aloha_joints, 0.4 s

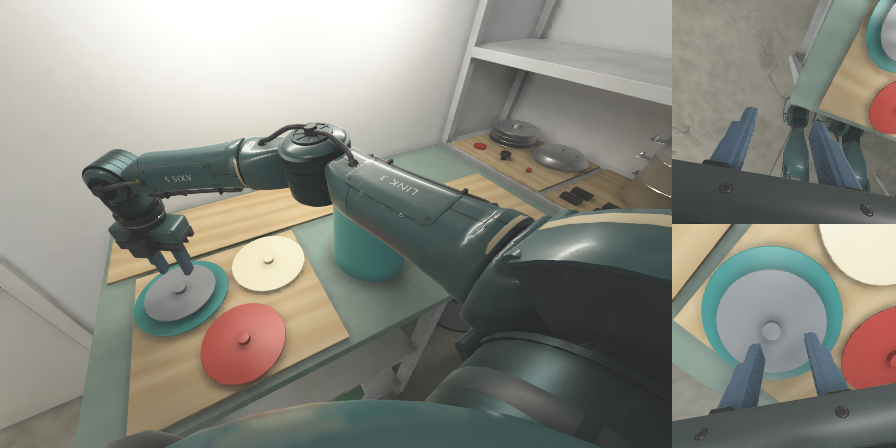R joints 88 -1 -99 51 -86 82 -90, 558 17 104, -1 0 -100, -62 -78 1, 39. L joints 108 59 -89 107 -76 103 -130, 421 274 282, 0 0 -100, 0 -100 0, 50. Torso joints 371. Base. Head -35 42. Camera 98 -48 525, 61 -43 -67, -57 -82 0
[1.879, 1.031, -1.552, 1.874, -1.329, 1.791, -2.272, 0.46, 1.535, -0.018, -1.721, 0.885, -1.501, 1.438, -1.569, 0.36, 0.371, 0.000, 0.000, 0.000, -0.610, 0.733]

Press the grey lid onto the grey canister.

[1.878, 1.032, -1.552, 1.874, -1.329, 1.791, -2.273, 0.46, 1.512, -0.096, -1.721, 0.762, -1.506, 1.428, -1.661, 0.36, 0.371, 0.000, 0.000, 0.000, -0.609, 0.733]
